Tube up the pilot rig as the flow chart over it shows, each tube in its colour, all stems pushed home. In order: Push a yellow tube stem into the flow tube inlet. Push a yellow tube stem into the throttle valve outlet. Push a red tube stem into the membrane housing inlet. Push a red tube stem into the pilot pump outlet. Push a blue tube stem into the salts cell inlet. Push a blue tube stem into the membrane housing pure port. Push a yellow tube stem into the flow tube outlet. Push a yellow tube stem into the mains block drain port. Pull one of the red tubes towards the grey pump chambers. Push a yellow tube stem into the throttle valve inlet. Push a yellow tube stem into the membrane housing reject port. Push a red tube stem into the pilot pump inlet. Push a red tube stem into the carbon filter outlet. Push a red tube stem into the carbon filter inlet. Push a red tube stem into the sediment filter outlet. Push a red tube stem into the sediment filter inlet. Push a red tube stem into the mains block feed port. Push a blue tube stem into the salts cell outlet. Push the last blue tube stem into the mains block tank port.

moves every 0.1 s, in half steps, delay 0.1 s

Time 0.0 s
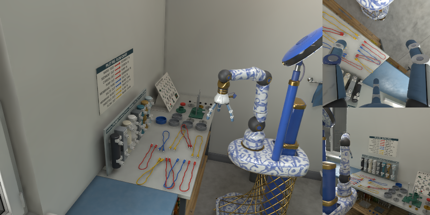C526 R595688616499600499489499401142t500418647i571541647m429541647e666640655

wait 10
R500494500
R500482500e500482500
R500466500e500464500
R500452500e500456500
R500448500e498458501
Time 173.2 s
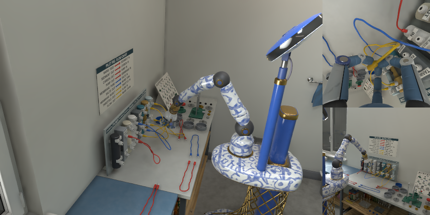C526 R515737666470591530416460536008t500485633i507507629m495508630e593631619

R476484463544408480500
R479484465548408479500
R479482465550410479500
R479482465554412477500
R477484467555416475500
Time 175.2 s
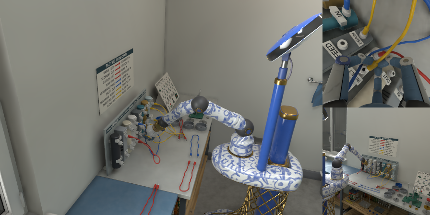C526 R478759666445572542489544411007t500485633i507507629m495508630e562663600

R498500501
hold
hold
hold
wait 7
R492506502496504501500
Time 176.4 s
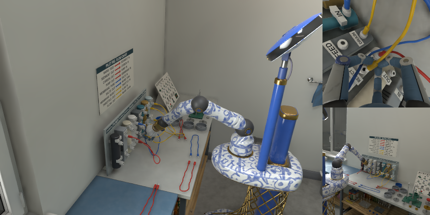C526 R478759666445572542489544411007t500485633i507507629m495508630e562663600

R483502505493508504500
R480496508
R483494505498502501500
R484498503
R487498504
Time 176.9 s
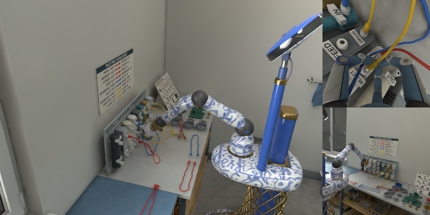C526 R474759667446572542485541410007t500485633i507507629m495508630e563660614

R492494500
R491486497499500502500
R488478493497504503500
R485474492494508506500
R475478495492508507500
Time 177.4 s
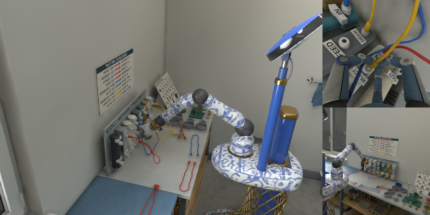C526 R473757667446573543482539410008t500485633i508507630m496508630e564659618

R470490497494508506500t500526478i475483473m521482472
R469496501m522482472
R469498501499502502500
hold
hold
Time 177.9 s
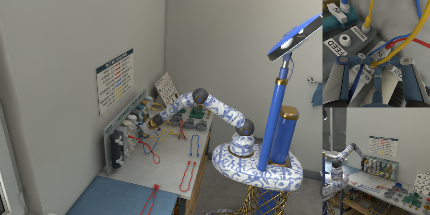C526 R470756666446572543475535410007t500485633i509507629m497508630e564660621

hold
hold
hold
hold
R490498495500496500500t500524481i476485476m519483475
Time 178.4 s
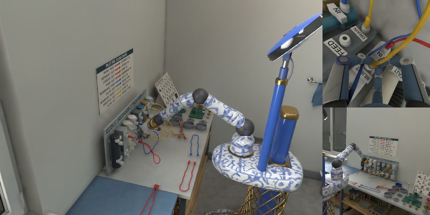C526 R470756667446572543475535410007t500485633i509507629m497508630e563660621

R503496491t500514489i487491489m509489488
R507492488t500500498i503500500m493501500
R510486486t500494499i511505503m486505502
R517476480t500494499i512505503m484505503
R524468476t500495499i510505503m486503503
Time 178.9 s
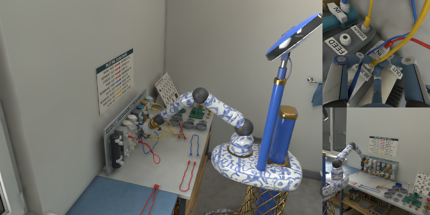C526 R471754665445572542476535409018t500480633i513508631m488510631e564657618

R528460477i504502501m494500501
R536452474m499499500
R547438463
R557424453
R562418442496504499500t500501499m501500500
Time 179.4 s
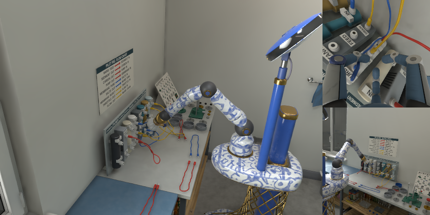C526 R481741657445572542476535409030t500476633i519511633m480511633e574646613

R561422433490512501500t500502499
R550442416478526503500
R538466397463540503500
R526498387455550503500t500501500
R519524383453556504500
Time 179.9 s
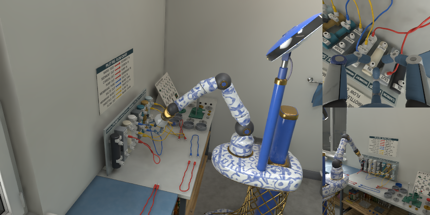C526 R495726635451579538455515412029t500478632i519511633m481511633e592631610

R516542387457558503500
R516552388458558500500
R519558396462556499500
R517564399466556500500
R516572403470554499500
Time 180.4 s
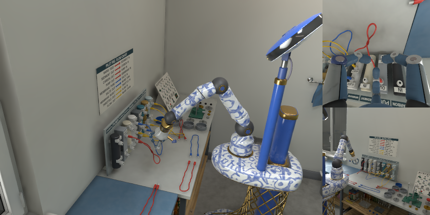C526 R500739605468591528416486447028t500478632i519511633m481511633e587635603

R514578410472552496500
R512582417475548495500
R513588419478546496500
R512590423480544496500
R512592429482542495500
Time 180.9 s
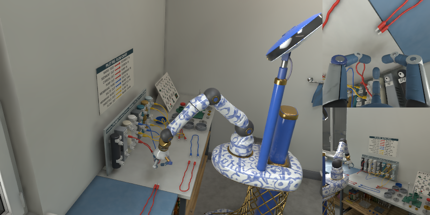C526 R504762581482597518402483495028t500478632i519511633m481511633e576647591

R509596447486532496500
R506596465491522499500
R504576484496510499500
R501552498
R501526502
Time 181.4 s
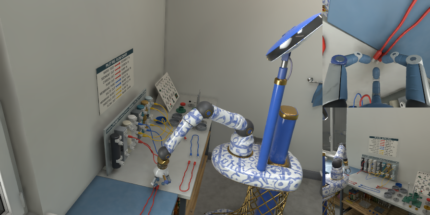C526 R506785571489598513403486518028t500478632i519511633m481511633e566663583

hold
hold
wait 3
R500502500
R498504501
R494508502500502500500
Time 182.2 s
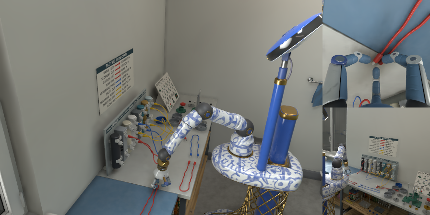C526 R506787571488598513403486518028t500478632i519511633m481511633e565665583

R495508504
R497510503500502500500
R499510502
R500510500
R500510500
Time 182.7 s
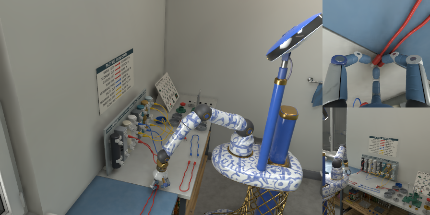C526 R505790571489598513403486519028t500478632i519511633m481511633e564668582

R500510500
R500510500
R500512500
R500498500
hold
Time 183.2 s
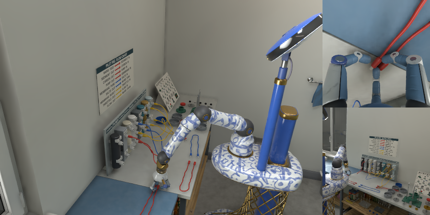C526 R505792571489598513403486519028t500478632i519511632m481511632e563670582

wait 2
R500500500
hold
R500500500
R498504499503494503500
R496506499507490504500
